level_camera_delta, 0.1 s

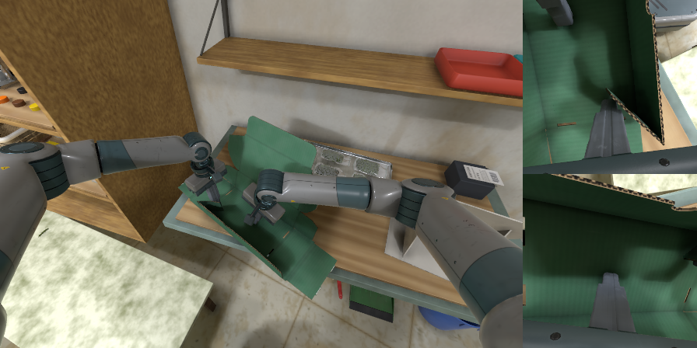R -19 690 444, -17 96 23, -74 -28 61, 0. L -159 675 498, 10 99 -3, -64 4 -77, 0. Base. Head 0 46. Camera 1538, 0 72 69, 100 0 0

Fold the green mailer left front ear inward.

R500509499499500500501 L501501491500500500500 B500500500
